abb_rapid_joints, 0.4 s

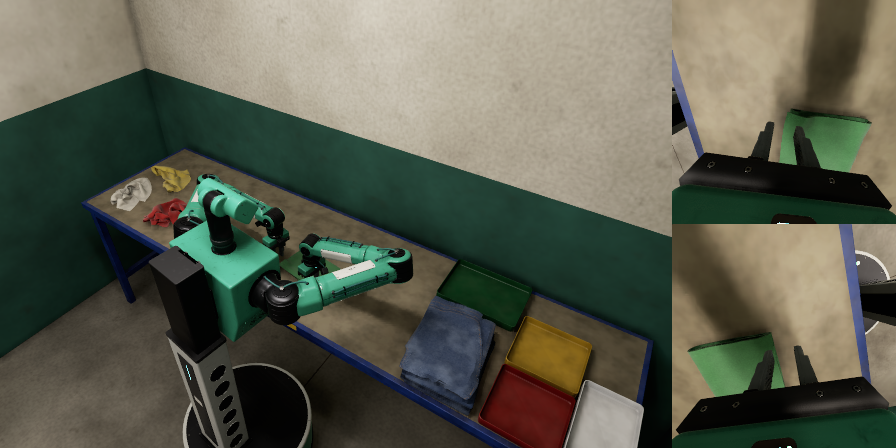R joints 93 29 -106 130 82 -77 15, 382 -70 85, 0 0 -100, -100 6 0, 30. L joints 79 47 -91 132 78 -88 -8, 405 159 83, 0 0 -100, 100 -6 0, 30. Torso joints 604. Base. Camera -557 -1011 1470, 59 51 -63, 65 -76 0
T_ROB_R: MoveAbsJ [92.9,29.4,-105.5,130.1,82.4,-77.4,14.7], vmax, fine, tool0;
T_ROB_R: g_MoveTo 30.1;
T_ROB_L: MoveAbsJ [78.7,46.6,-90.9,132.2,77.8,-88.3,-7.8], vmax, fine, tool0;
T_ROB_L: g_MoveTo 29.7;
Set_torso [604.0];
Set_base [0.0,0.0,0.0];

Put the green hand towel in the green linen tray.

T_ROB_R: MoveAbsJ [92.3,27.3,-109.1,130.3,72.2,-77.3,19.3], vmax, fine, tool0;
T_ROB_R: g_MoveTo 33.6;
T_ROB_L: MoveAbsJ [76.8,46.0,-93.4,133.8,66.6,-86.6,-4.7], vmax, fine, tool0;
T_ROB_L: g_MoveTo 31.1;
Set_torso [607.9];
Set_base [-0.2,0.0,0.0];
